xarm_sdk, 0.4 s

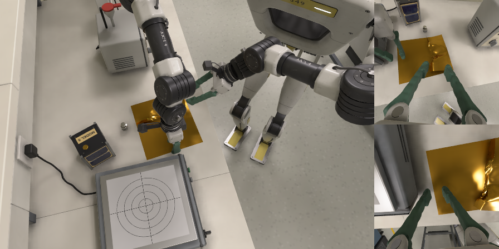R 625 -183 38, 0 -1 -100, -63 -78 1, 31. L 451 -210 120, 34 -62 -70, -88 -48 -1, 44. Camera 961 98 951, -41 -27 -87, -52 85 -2
right.set_servo_cartesian([624.7, -183.0, 37.5, 179.3, -0.3, -39.0])
right.set_gripper_position(215)
left.set_servo_cartesian([451.1, -209.8, 120.5, -179.6, -45.4, -61.8])
left.set_gripper_position(304)

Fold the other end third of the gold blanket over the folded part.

right.set_servo_cartesian([624.5, -182.8, 37.6, 179.2, -0.3, -39.0])
left.set_servo_cartesian([445.3, -225.3, 112.1, -179.7, -46.7, -61.1])
left.set_gripper_position(249)
